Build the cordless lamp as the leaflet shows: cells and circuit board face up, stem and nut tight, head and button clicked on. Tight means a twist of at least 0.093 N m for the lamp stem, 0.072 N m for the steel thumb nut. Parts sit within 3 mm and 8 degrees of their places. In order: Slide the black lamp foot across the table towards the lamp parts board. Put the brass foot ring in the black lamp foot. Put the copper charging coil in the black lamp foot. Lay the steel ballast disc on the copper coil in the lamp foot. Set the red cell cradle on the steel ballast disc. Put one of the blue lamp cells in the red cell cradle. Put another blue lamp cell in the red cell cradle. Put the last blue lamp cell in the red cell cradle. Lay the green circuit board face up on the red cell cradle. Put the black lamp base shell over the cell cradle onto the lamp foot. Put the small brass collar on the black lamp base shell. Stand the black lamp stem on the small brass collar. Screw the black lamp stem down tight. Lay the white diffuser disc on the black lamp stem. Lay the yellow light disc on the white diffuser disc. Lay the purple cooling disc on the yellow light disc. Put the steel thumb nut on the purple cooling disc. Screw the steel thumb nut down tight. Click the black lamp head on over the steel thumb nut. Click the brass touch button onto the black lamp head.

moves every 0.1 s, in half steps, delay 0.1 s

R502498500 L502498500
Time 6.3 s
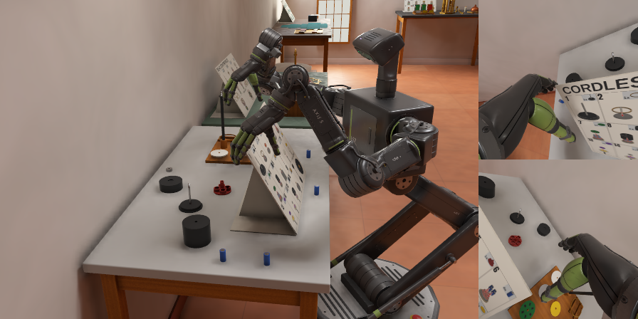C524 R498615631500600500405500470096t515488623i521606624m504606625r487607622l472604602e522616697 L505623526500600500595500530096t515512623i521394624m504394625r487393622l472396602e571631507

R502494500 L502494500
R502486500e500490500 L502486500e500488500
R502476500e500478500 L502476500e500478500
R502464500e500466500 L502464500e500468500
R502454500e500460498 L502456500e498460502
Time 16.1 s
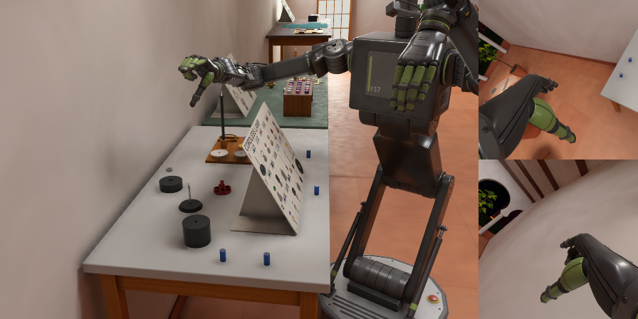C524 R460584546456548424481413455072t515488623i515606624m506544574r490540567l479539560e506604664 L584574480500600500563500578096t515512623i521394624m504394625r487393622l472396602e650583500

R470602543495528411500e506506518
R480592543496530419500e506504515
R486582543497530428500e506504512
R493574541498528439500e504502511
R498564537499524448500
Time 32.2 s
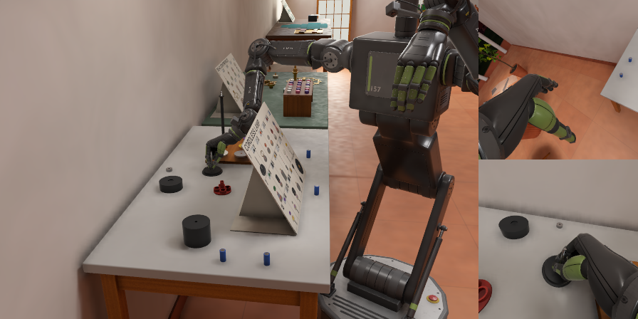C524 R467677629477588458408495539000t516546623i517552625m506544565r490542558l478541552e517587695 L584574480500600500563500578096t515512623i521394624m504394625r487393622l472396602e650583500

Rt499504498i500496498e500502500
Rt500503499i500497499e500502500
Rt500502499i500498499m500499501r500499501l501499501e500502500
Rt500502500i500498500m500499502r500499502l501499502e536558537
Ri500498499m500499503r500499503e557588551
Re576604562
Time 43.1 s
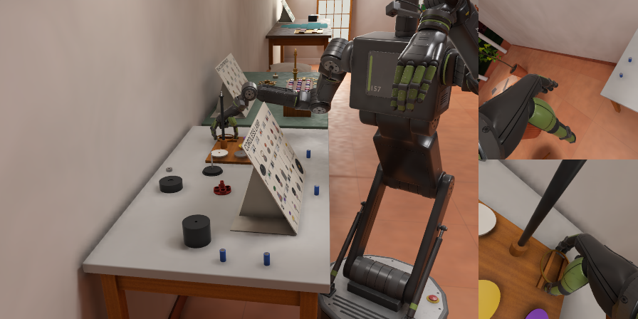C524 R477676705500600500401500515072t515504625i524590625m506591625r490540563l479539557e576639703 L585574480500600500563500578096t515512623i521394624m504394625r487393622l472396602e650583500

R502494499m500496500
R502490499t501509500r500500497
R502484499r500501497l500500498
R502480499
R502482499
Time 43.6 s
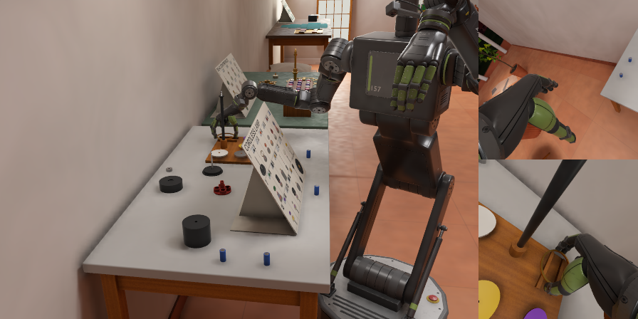C524 R477674705500600500401500515071t515504624i524589625m506591625r490540559l479540553e576639703 L584574480500600500563500578096t515512623i521394624m504394625r487393622l472396602e650583500

Rr500501498l500501498
R504494499
hold
R502498499i499495500r499501499l500501499
R502482499
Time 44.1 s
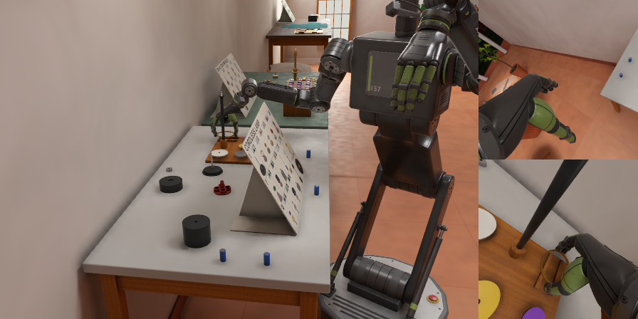C524 R477672705500600500401500515071t515504624i524589625m506591625r490541557l479541551e575638704 L585574480500600500563500578096t515512623i521394624m504394625r487393622l472396602e650583500

R503450501
R503418501
R504396499
R495390493
R479394485
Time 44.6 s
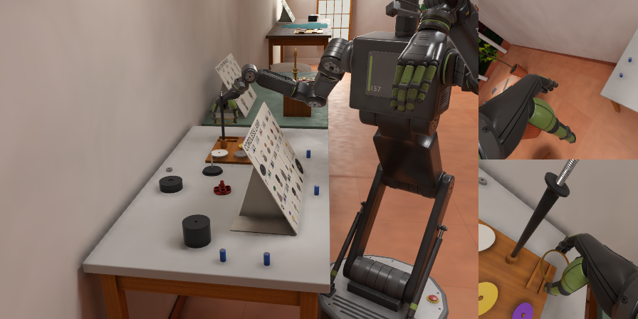C524 R477654705499600500401499515071t515504624i523589625m506591625r490542556l478542551e573634708 L585574480500600500563500578096t515512623i521394624m504394625r487393622l472396602e650583500

R457410474
R435428461
R418448451e407450498
R411466443
R419478435
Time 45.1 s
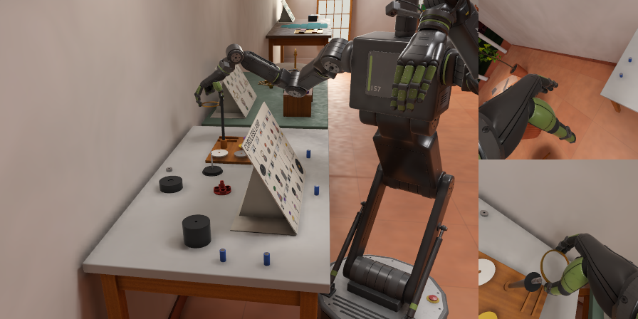C524 R461635695500600499401500515071t515504624i523589625m506591625r490542556l478542551e553623710 L584574480500600500563500578096t515512623i521394624m504394625r487393622l472396602e650583500

R429486425
R452494411
R484504399501500502500e461470488
R515510395
R536514400500500500500
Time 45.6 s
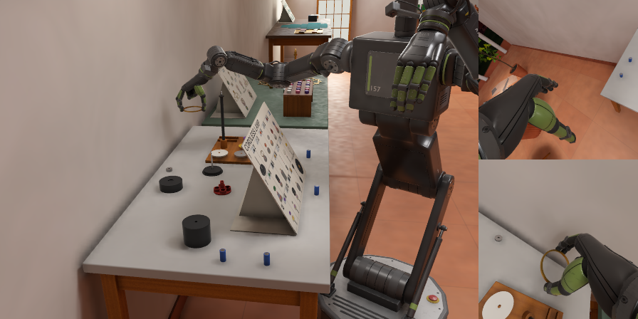C524 R448635672500600500401500515071t515504624i523589625m506591625r490542556l478542551e535612705 L584574480500600500563500578096t515512623i521394624m504394625r487393622l472396602e650583500

R546518404
R550522403
R550522403e474476489
R548520404
R544530410501500497500
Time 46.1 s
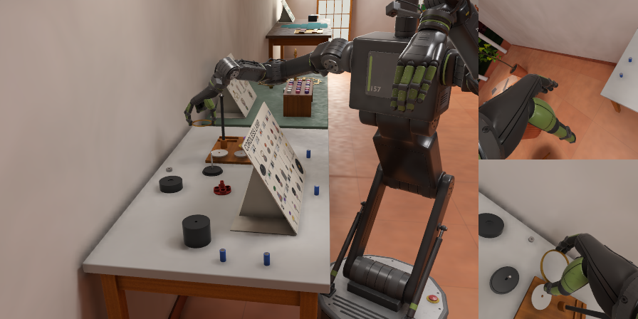C524 R460641646500600501401500515071t515504624i523589625m506591625r490542556l478542551e530609703 L584574480500600500563500578096t515512623i521394624m504394625r487393622l472396602e650583500

R537548419
R529560441
R517560467e470446479
R508544488e478454483
R504520499e490478491
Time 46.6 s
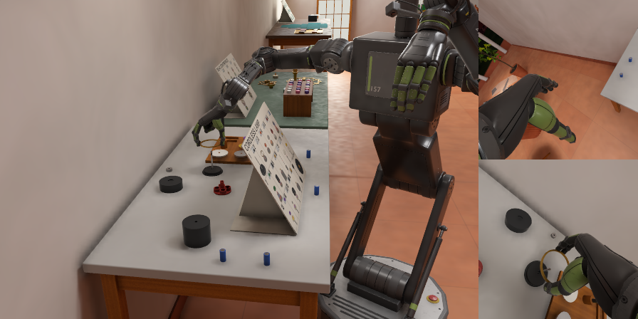C524 R467655630501600502401501516071t515504624i523589625m506591625r490542556l478542551e520595697 L584574480500600500563500578096t515512623i521394624m504394625r487393622l472396602e650583500

Re499500498
R502496499500500500500
hold
hold
hold
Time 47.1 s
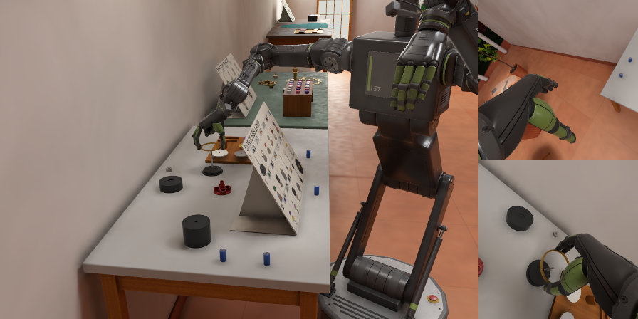C524 R467657630501600502401501516071t515504624i523589625m506591625r490542556l478542551e518590695 L584574480500600500563500578096t515512623i521394624m504394625r487393622l472396602e650583500

hold
R503496503
R504496505
hold
hold
R503496501
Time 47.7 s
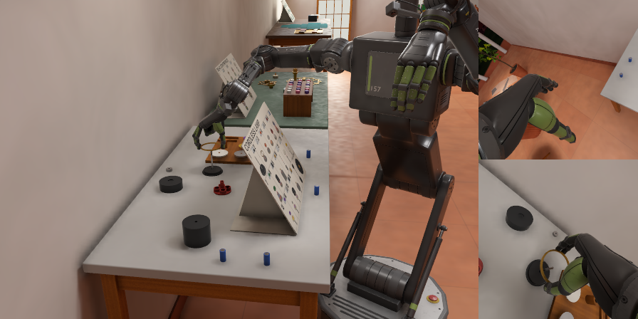C524 R467656630501600502401501516071t515504624i523589625m506591625r490542556l478542551e519592696 L584574480500600500563500578096t515512623i521394624m504394625r487393622l472396602e650583500

hold
R503500501e499504498
R503514501e498510494
R503530501503500501500e500524496
R501548502e504542494
R503558501e510558494
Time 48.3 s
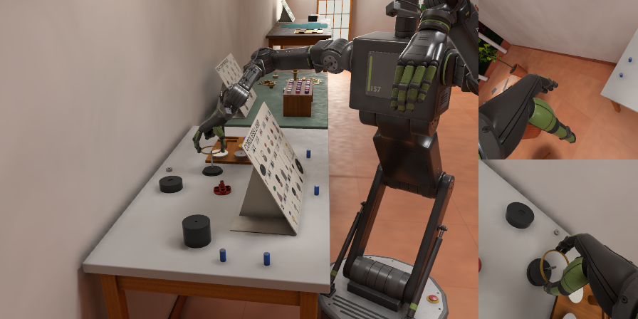C524 R467661630501600503401501516071t515504624i523589625m506591625r490542556l478542551e519595696 L584574480500600500563500578096t515512623i521394624m504394625r487393622l472396602e650583500

R505566502
R505562502
R503548501
R503532501
R504520500
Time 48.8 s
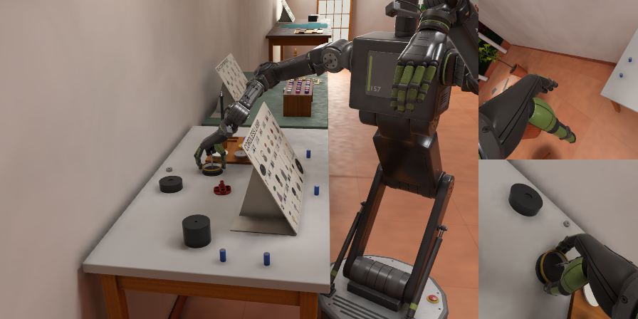C524 R467677631501600503401501516071t515504624i523589625m506591625r490542556l478542551e522609694 L584574480500600500563500578096t515512623i521394624m504394625r487393622l472396602e650583500

R503514501t500506500i499496500m501497499r500501500
R502506499t500502500i500499500m500499500
Rt500499500i500501500m500501500r500499500
Rt500497500i500504500m500504500r500499500
Rt500495500i500505500m500506500
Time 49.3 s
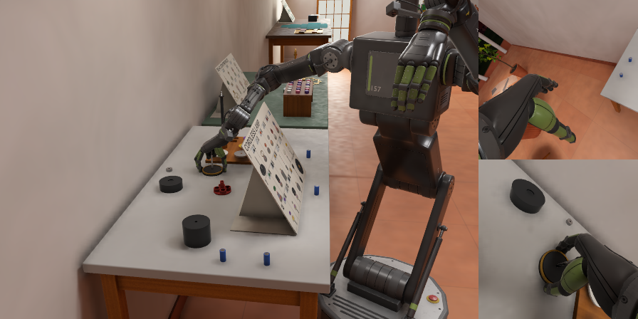C524 R467680631500600503401500516073t515502624i523590625m506591625r490542556l478542551e523612693 L585574480500600500563500578096t515512623i521394624m504394625r487393622l472396602e650583500

Rt500492500i500510500m500511500r500499504l501498502
Rt500494500i500510500m500511500l501498505
Ri500505500m500510500r500499507l500499504
R503498501i500499500l500499503
R503488501r500500504l500500503
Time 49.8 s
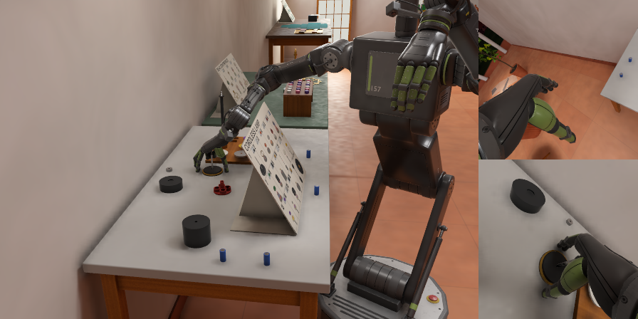C524 R467680631501600503401500516093t515494624i523600625m507603625r490540563l478540555e523612693 L584574480500600500563500578096t515512623i521394624m504394625r487393622l472396602e650583500

R503478501r500500502l500500503
R502480499m500496500r500500502l500500503
Rm500495500
Rm500495500r500500501
Rl501500501
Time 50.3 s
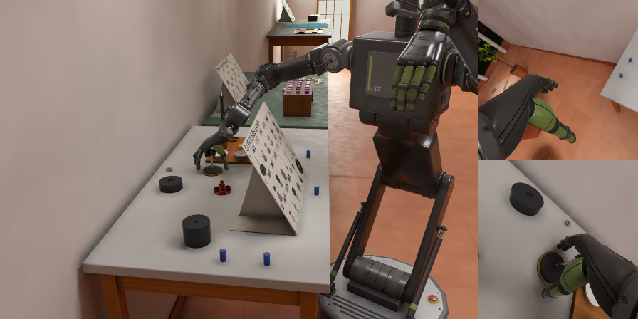C524 R467677630501600503401500516091t515494624i523599625m507601625r490540565l478539559e522610694 L584574480500600500563500578096t515512623i521394624m504394625r487393622l472396602e650583500

hold
hold
R501466502
R501432502
R499410503e480418510
R501406502500498500500e487426510
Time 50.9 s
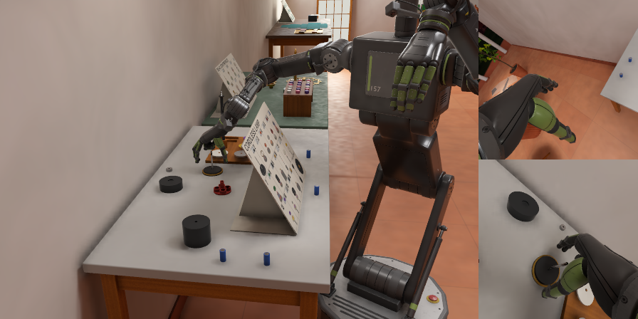C524 R467668631501600503401500516090t515494624i523599625m507599625r490540566l479539559e521605695 L584574480500600500563500578096t515512623i521394624m504394625r487393622l472396602e650583500

R508424503500492500500e510478520
R516448509500486500500e527526524
R519458516500482500500e537542528
R524458518500474500500
R529458519500468500500
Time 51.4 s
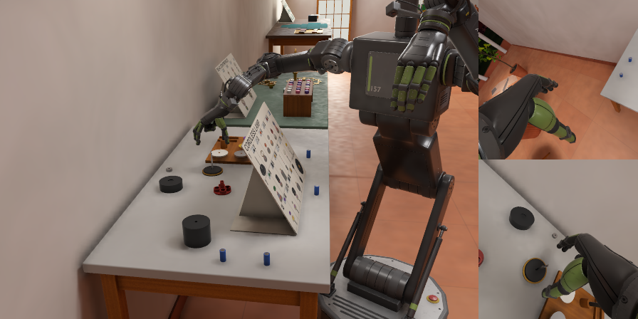C524 R469652633500600503400500504090t515494624i523599625m507599625r490540566l479539559e524601700 L584574480500600500563500578096t515512623i521394624m504394625r487393622l472396602e650583500

R532464522500466500500
R537472524502466499500
R543484528502464499500
R544494530500464500500
R545498532500464500500
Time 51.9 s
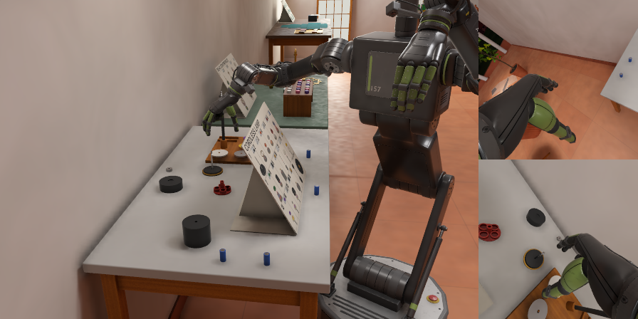C524 R478645639499600503404500472090t515494624i523599625m507599625r490540566l479539559e539613708 L584574480500600500563500578096t515512623i521394624m504394625r487393622l472396602e650583500

R545498532500466500500
R545498532500466500500
R545500532500466500500e562518514
R541498529500468500500e555526504
R535498523500474500500e544522502
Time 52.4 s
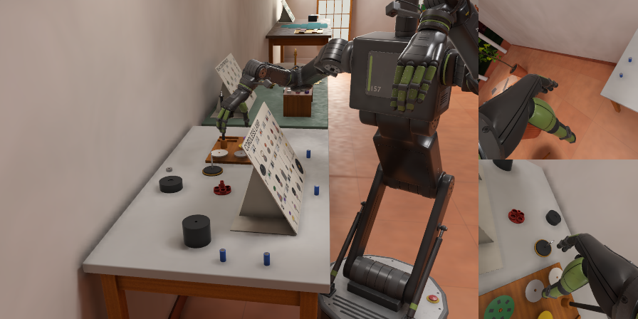C524 R490645648498600502417500444090t515494624i523599625m507599625r490540566l479539559e557619714 L584574480500600500563500578096t515512623i521394624m504394625r487393622l472396602e650583500

R520498513500486500500
hold
R502498499
hold
hold
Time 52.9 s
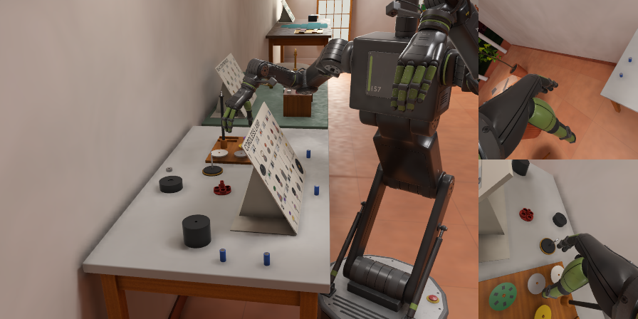C524 R493645650498600502423500436090t515494624i523599625m507599625r490540566l479539560e563622714 L584574480500600500563500578096t515512623i521394624m504394625r487393622l472396602e650583500

hold
hold
R502500499
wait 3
B501501495
B502505482
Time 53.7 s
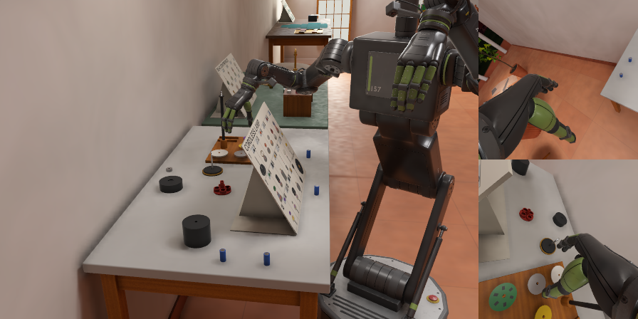C524 R493646650498600502423500436090t515494624i523599625m507599625r490540566l479539559e563622714 L584574480500600500563500577096t515512623i521394624m504394625r487393622l472396602e650583500

B505510464
B507515449
B509518441
B509518439
B508516444
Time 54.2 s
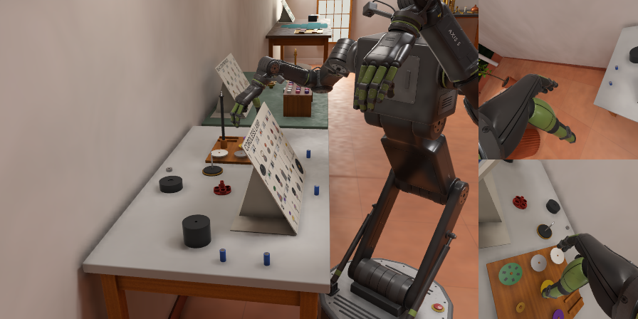C524 R503645665498600503413500450090t515494624i523599625m507599625r490540566l479539559e579622717 L566574482500600500575500566096t515512623i521394624m504394625r487393622l472396602e635583493

B506512456
B504507475
hold
hold
hold
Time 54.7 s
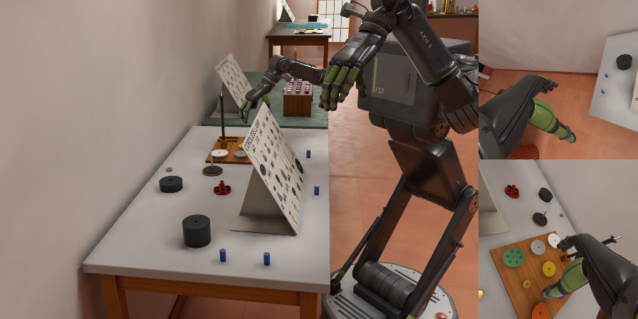C524 R510645674499600503409500460090t515494624i523599625m507599625r490540566l479539560e595622717 L552574485500600500582500558096t515512623i521394624m504394625r487393622l472396602e620583487

hold
hold
hold
hold
hold
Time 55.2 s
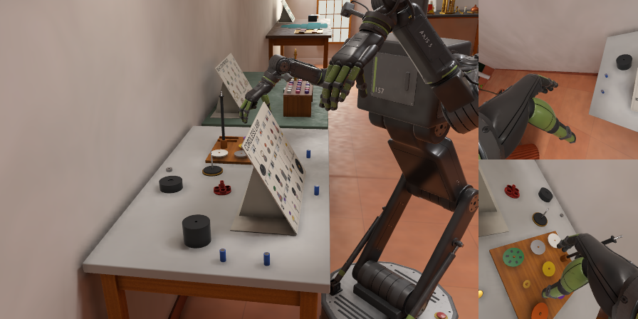C524 R510645674499600503409500459090t515494624i523599625m507599625r490540566l479539560e595622717 L553574485500600500582500558096t515512623i521394624m504394625r487393622l472396602e621583487

R513518520500504500500t500505500i500494500m500494500
R523538540498510501500t500513500i500487500m500487500e555534476
R534552555497514500500t500507501i500495501m500497501e570550460
R537560562497516500500t500506500i500498500m500497500r500500499l500500499
R538564567497516500500t500504500i500497500m500496500r500500501l500499500
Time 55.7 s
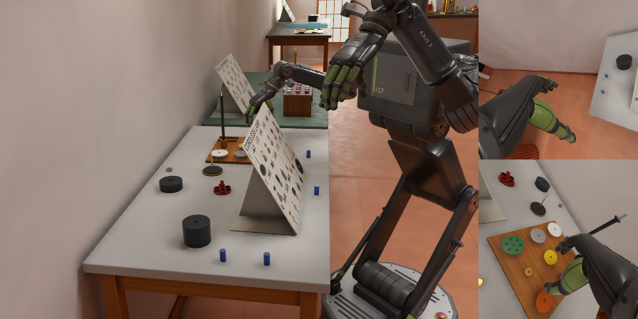C524 R515654683499600501406500467073t515503625i523591626m507592625r490540566l479539559e604628712 L553574486500600500582500558096t515512623i521394624m504394625r487393622l472396602e621583487

R537562565499514498500t500503500i500498500m500496500r500500499l500500499
R530550553500512500500t500506500i500496500m500495500r500500498l500500498
R522536539500510500500t499500500i501500500m500499500r500501500l500500501
R510520520t500504500i500498500m500498500r500500499l501500500
R505506506500502500500t500500499i500500499r500500501l500500501
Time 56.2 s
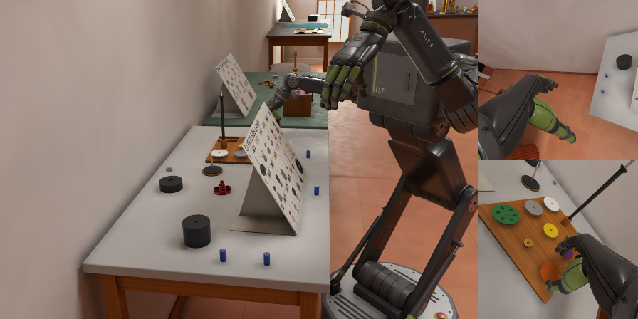C524 R522668697500600500403500477064t515509625i524587626m506586625r490540565l479539559e619632705 L553574486500600500582500558096t515512623i521394624m504394625r487393622l472396602e621583487

Rt500505500i500498500m500497500r500500499l500500499
Rt500497500i500499500m500501500r500500501l500500501
Rt500497500m500501500
hold
R499496498
hold
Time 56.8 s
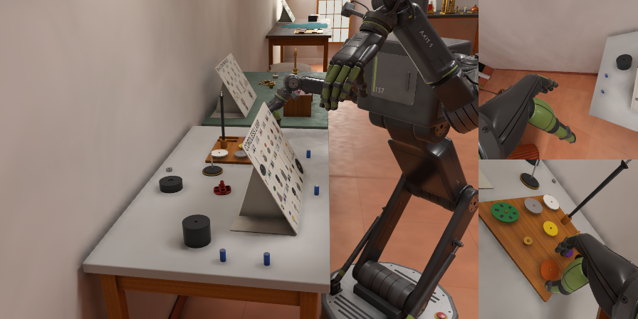C524 R522669697500600500403500478063t515508624i524586625m506586625r490540566l479539560e619632705 L553574486500600500582500558096t515512623i521394624m504394625r487393622l472396602e621583487

hold
R500498500
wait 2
R504518502
R505536504
R504536502
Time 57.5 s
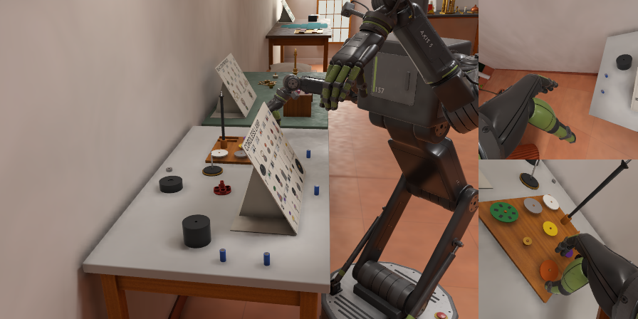C524 R522670697500600500403500478064t515507624i524586625m506586625r490540566l479539560e619632704 L553574486500600500582500558096t515512623i521394624m504394625r487393622l472396602e621583487

R504524499
R503512500
hold
R502498499
Rt500505500i500495500m500495500
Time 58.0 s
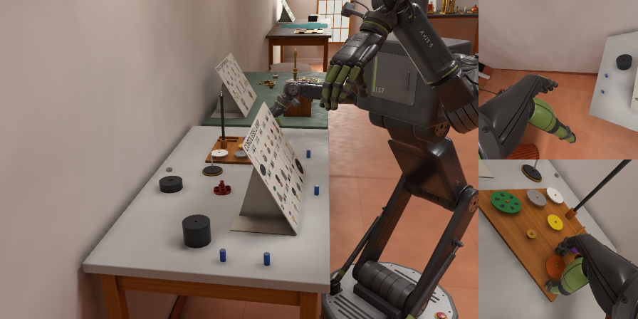C524 R523676698500600500403500478064t515507624i524586625m506586625r490540566l479539560e620634702 L553574486500600500582500558096t515512623i521394624m504394625r487393622l472396602e621583487

hold
Rt500505500i500495500m500495500
Rt500504500i500495500m500495500
Rt500504500m500495500
Rt500504500i500497500
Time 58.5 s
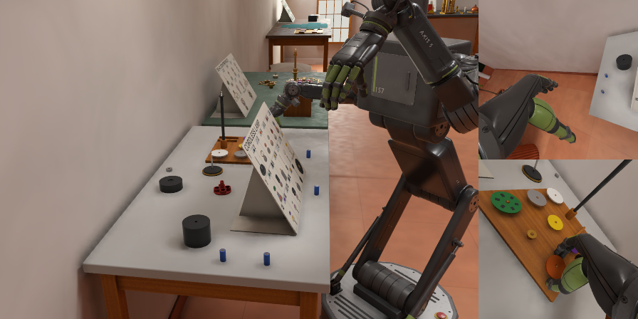C524 R523676698500600500403500478051t515513624i524579625m506579625r490540566l479539560e620634702 L553574486500600500582500558096t515512623i521394624m504394625r487393622l472396602e621583487

Rt500504500i500498500l500500499
Rt500502500i500499500l501500500
Rt500503500i500497500m500497500l500500499
Rt500506499i500496499m500496499r500500497l500500498
Rl500500497
R500492500t500507499i500496499m500496499r500500497
R500488500r500500497l501501497
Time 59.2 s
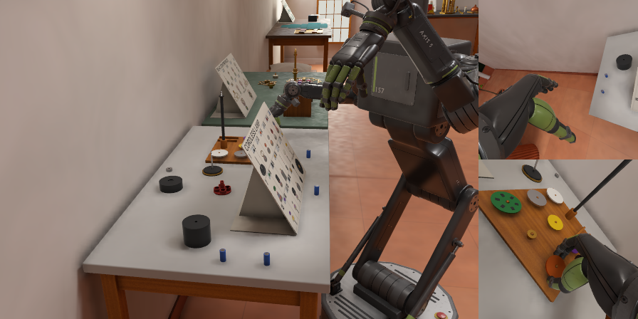C524 R523676698500600500403500478043t515517624i524575625m506575625r490540564l479539557e620634702 L553574486500600500582500558096t515512623i521394624m504394625r487393622l472396602e621583487

R500482500r500500497
R500480500t501507499r500500497l501501498
R500486500r500501497l500501498
hold
hold
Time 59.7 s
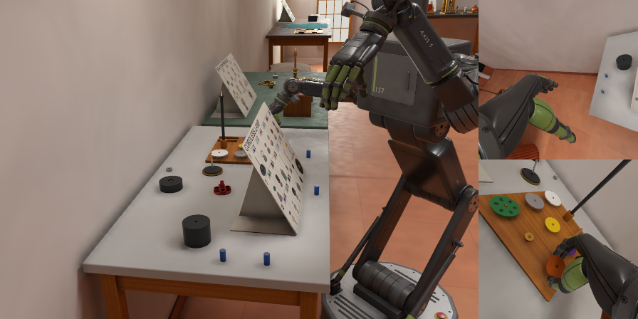C524 R522673698500600500403500478043t515517624i524575625m507575625r490541559l479541553e620633704 L553574486500600500582500558096t515512623i521394624m504394625r487393622l472396602e621583487

R488474481t500509499i499496500m500495499r499501499
R474448465t501515498i499493500m500493499l500500499
R461428452t501517497i499492499m499492498r500501499l500501499
R453422445502500499500t501518497i499491499m499491498r500501498l500501499
R449422436i499490498m499490497l500501499
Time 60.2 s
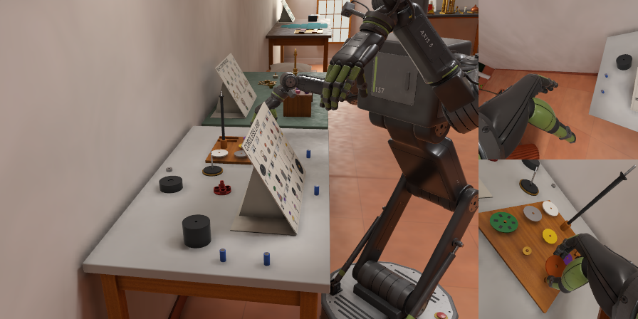C524 R517664692500600500403500478042t515518624i524575626m507575625r490542558l478541552e613632707 L553574486500600500582500558096t515512623i521394624m504394625r487393622l472396602e621583487

R447432433
R442452426r500501499
R435470421
R433484418501500502500
R433492418501500502500
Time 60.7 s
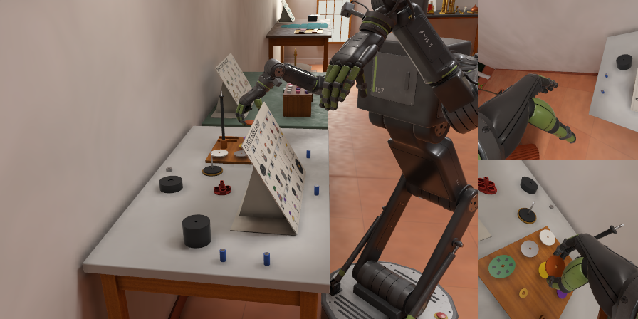C524 R502649673500600501403501478041t515518624i523574625m506574625r490543556l478542551e587629712 L553574486500600500582500558096t515512623i521394624m504394625r487393622l472396602e621583487

R433498418
R432500416
R432504416
R434512419
R435524424501500502500
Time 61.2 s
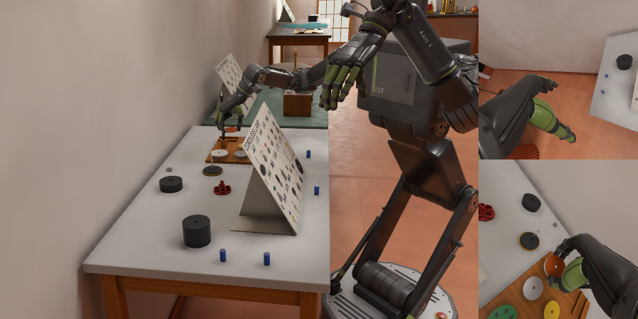C524 R483649651501600502402501478041t515518624i523574625m506574625r490543556l478542551e558619709 L552574485500600500582500558096t515512623i521394624m504394625r487393622l472396602e621583487

R439532426
R449528433
R462522443
R479510466
hold
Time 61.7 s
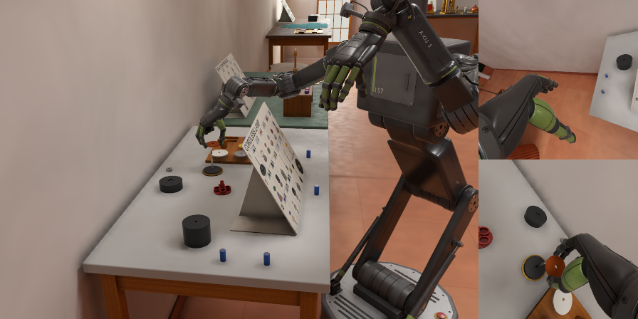C524 R467656634501600503402501478041t515518624i523574625m506574625r490543556l478542551e542621694 L552574485500600500582500558096t515512623i521394624m504394625r487393622l472396602e621583487

R503498498
hold
hold
Rt500519496m500492498
hold
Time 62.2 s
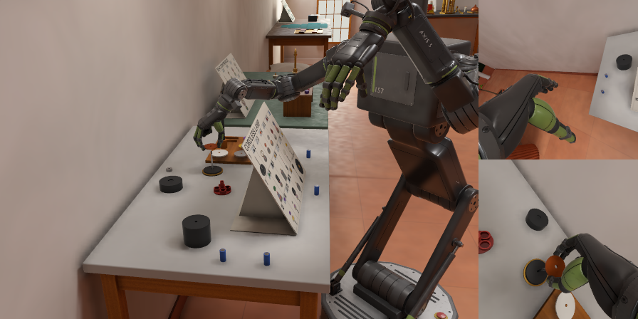C524 R466657632500600502402501478041t515518624i523574625m506574625r490543556l478542551e541622692 L553574486500600500582500558096t515512623i521394624m504394625r487393622l472396602e621583487

hold
R504498499
hold
hold
hold
R502500496498500501500
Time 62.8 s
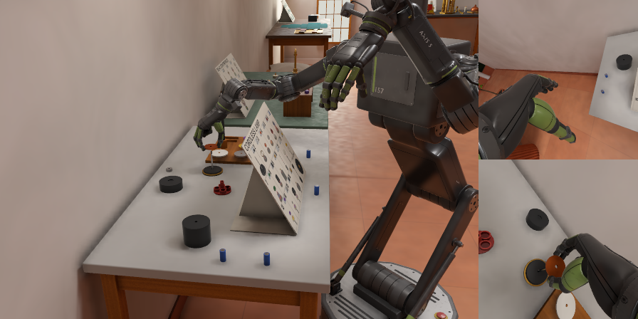C524 R467657632500600502402500478041t514518624i523574625m506574625r490543556l478542551e541623692 L553574485500600500582500558096t515512623i521394624m504394625r487393622l472396602e621583487

R504504492
R504508495498500501500
R503510498
R503512500
R503512500
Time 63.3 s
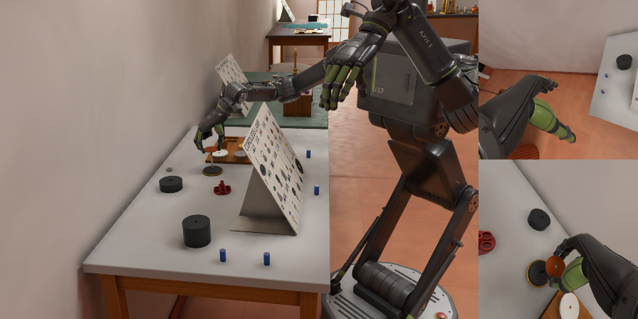C524 R467660631499600501402500478041t514518624i523574625m506574625r490543556l478542551e542624692 L553574485500600500582500558096t515512623i521394624m504394625r487393622l472396602e621583487

R501506502
hold
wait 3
Rt502518497m500491498
R503494500
hold
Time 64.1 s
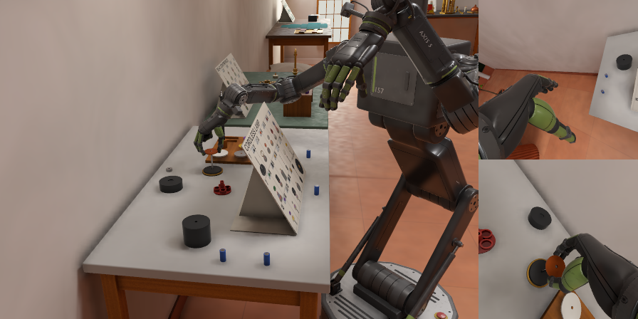C524 R466661631499600501402500478041t514518624i523574625m506574625r490543556l478542551e542624692 L553574485500600500582500558096t515512623i521394624m504394625r487393622l472396602e621583487

hold
hold
R504510499
R504524499
R504538499
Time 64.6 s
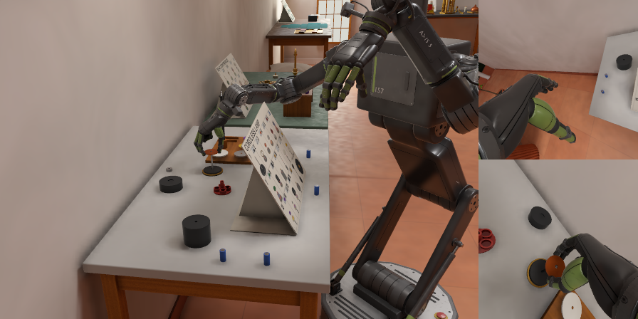C524 R467663631499600501402500478041t515518624i523574625m506574625r490543556l478542551e543625692 L553574485500600500582500558096t515512623i521394624m504394625r487393622l472396602e621583487

R502544499
R503546500
R504542499
R504532499
R503520498
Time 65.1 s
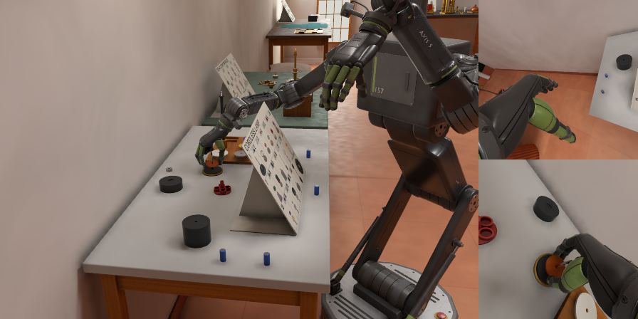C524 R467676631500600501403500478041t515518624i523574625m506574625r490543556l478542551e545630690 L553574485500600500582500558096t515512623i521394624m504394625r487393622l472396602e621583487

R502508499
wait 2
Rt501509499i500496500m500496499
Rt500499500i500499500m500499500
Rt500498500i500502500m500502500
Rt500496500i500504500m500504500
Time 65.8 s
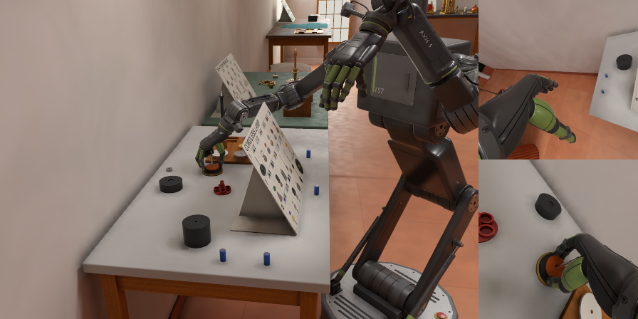C524 R467677631499600501402500478043t515517625i523574626m506574625r490543556l478542551e546630690 L553574485500600500582500558096t515512623i521394624m504394625r487393622l472396602e621583487

Rt500491500i500511500m500511500r500499502l500499501
Ri500513500m500512500r500500504l501498505
Rt500495500i500507500m500512500r500499504l500499503
Rm500504500r500497504l501498505
R503484500m500499500r500498504l500499504
